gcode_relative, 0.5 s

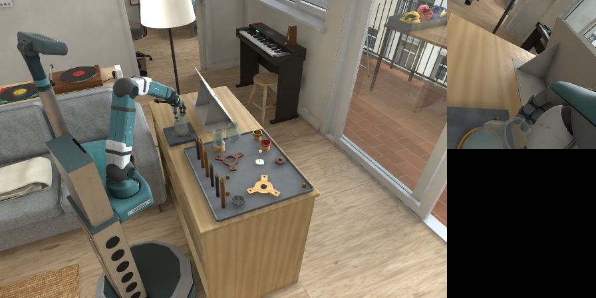R 569 290 136, 0 0 -100, 88 47 0, 40, tips 15 14 125, 21 69 126, 4 68 126. Base. Camera -251 -1056 1094, 51 60 -62, 74 -67 -4

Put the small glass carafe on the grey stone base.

G91 G1 X0.3 Y0.3 Z-8.7 A0.0 B0.0 C0.0 S25.0
